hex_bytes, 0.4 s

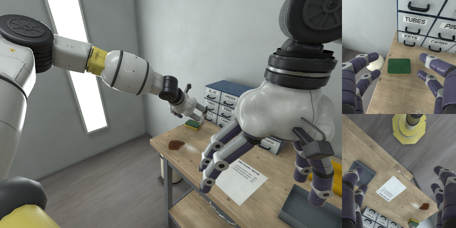R 198 314 253, 0 100 0, -99 0 13, 202, tips 29 -117 235, 29 116 235, -29 116 235, -29 -116 235. L 130 472 852, 42 71 56, 80 0 -60, 119, tips 29 72 235, 29 -72 235, -29 -72 235, -29 72 235. Camera 573, 0 48 88, 100 0 0

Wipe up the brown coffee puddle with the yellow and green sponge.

8018018008008008000008008008008008008008008008008008008007A582C9E3800800800689800800800800800800800800800800800800
